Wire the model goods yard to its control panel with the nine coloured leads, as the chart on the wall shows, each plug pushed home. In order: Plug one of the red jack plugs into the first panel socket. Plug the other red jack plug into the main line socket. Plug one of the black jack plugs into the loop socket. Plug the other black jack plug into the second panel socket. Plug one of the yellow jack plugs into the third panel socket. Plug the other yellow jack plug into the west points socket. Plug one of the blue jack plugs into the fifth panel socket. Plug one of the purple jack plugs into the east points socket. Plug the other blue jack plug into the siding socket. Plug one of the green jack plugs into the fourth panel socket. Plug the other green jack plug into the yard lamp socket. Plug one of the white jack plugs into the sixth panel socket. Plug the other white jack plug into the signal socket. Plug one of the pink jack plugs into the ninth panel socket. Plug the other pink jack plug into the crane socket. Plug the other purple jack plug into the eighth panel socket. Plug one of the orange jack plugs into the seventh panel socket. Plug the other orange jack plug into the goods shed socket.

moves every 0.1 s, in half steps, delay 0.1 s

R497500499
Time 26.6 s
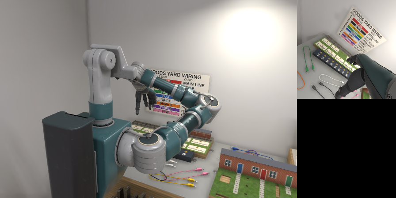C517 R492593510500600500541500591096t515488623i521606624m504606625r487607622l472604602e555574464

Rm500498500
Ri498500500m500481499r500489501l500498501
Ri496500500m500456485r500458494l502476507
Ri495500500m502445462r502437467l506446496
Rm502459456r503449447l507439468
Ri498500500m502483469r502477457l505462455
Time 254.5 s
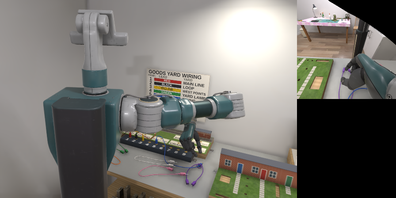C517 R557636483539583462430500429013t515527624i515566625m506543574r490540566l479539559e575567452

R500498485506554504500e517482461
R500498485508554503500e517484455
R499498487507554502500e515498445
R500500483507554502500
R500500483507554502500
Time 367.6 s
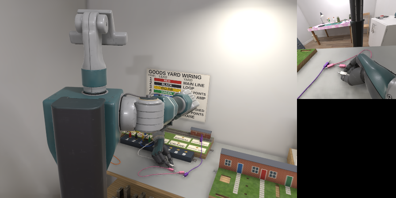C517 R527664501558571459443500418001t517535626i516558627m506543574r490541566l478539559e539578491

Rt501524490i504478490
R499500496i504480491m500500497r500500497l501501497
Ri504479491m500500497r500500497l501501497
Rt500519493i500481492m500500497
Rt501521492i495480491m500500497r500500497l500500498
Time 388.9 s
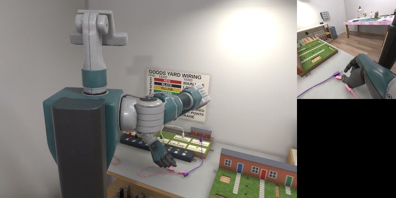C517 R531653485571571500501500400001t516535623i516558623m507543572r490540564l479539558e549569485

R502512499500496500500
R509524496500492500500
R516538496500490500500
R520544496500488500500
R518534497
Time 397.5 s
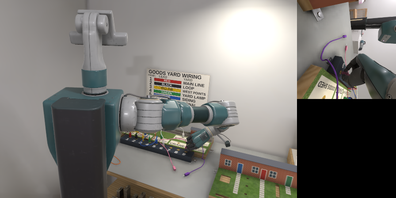C517 R553654523442568545441503419000t515537624i516558625m507545562r490543556l478541551e572578457

Rt506520493i504477491
Rt507522492i505475490
Ri505475489
Rt506521492i504475489
R499508498
hold
Rt505516494i503481493
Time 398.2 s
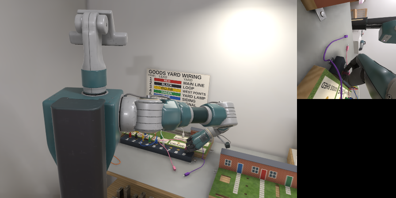C517 R553655523441568545441503419000t514538624i516559626m507545562r490543556l478541551e571579458

R499504498t502506498i501493498
R499498498t500499500i500501500
Rt500499500i500501500
Rt500498500i500501500
Rt500498500i500501500
Rt501494500i500504499m500500502r500499501l500499501
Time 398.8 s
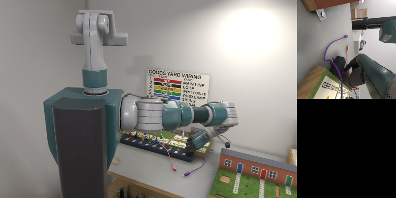C517 R553656523442568545441503419003t514536624i515562626m507545562r490543556l478541551e572579457

Rt501492500i500506499r500499502
Ri500504499m500500505r500498506l500499504
Rm500497506r500499504
Rm499498508l501499506
Ri500499500m499500506r500498503
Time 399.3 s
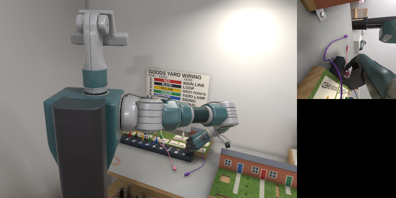C517 R553655523442568545441503419012t514528624i515567625m507543569r490541561l478540555e572579457

R497496497l501499504
Rm500501502r500499503
hold
Rr500501501
Rr500501501
R500496496r500501501
R506488489r500501501
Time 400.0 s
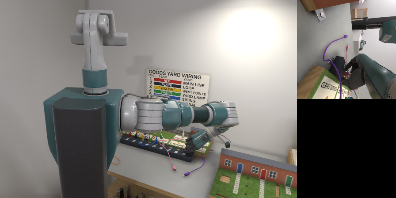C517 R553655523442568545441503419012t514527624i515567625m506543574r490540565l479539559e572578457

R514476482500498500500
R525464475500496500500
R521454472499490498500
R511446472496478495500
R494446474495466493500
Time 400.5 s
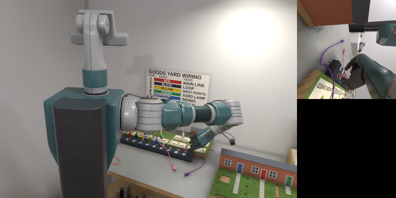C517 R558648518441568543444503417012t514527624i515566625m506543574r490540566l479539559e574575452

R480450478494456491500
R473460481494448491500
R472472483496446489500
R474486484497446488500
R475492486497446488500e480488536
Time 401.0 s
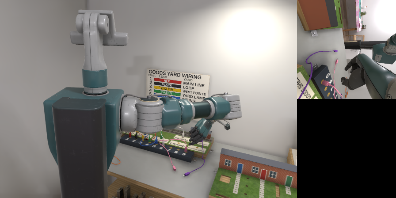C517 R554637512435574514482503402012t514527624i515566625m506543574r490540566l479539559e573569457

R475496486498446490500e479482534
R475498486500446489500
R474498484502448488500
R474498484502448488500
R474496484505446490500
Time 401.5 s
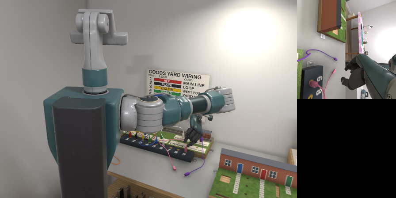C517 R549636507444581483531502405012t514527624i515566625m506543574r490540566l479539559e569565464

R474498484505446490500
R474498484506448489500
R472498483507448491500
R472496483508446493500
R472496483508446493500
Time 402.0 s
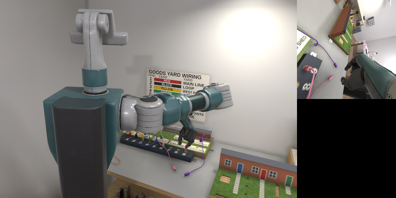C517 R543636503465587464573501432012t514527624i515566625m506543574r490540566l479539559e567562466

R472504483508448493500e497488503
R471516481509448494500e493492509
R470530479511448496500
R471544475512448497500
R473552476510452498500
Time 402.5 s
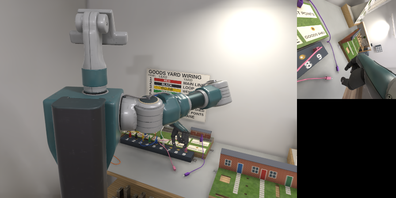C517 R537640498489591461597500475012t514527624i515566625m506543574r490540566l479539559e566560468

R476552482508458499500
R482544486506470500500
R489530489504484500500
R495516493502494499500
hold
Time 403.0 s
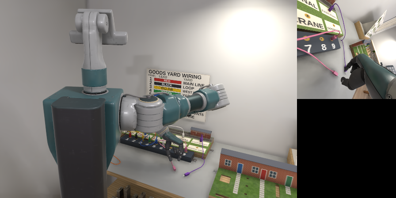C517 R532652494503594465600500508012t514527624i515566625m506543574r490540566l479539559e565565470

R497500499
hold
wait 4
R499500498
R500500500
hold
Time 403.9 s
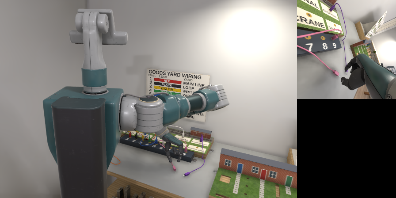C517 R533653494503594466600500508012t514527624i515566625m506543574r490540566l479539559e564565470

hold
hold
R497504499493498498500
R498510501484498498500
R498520505471496498500
R498526507463496498500
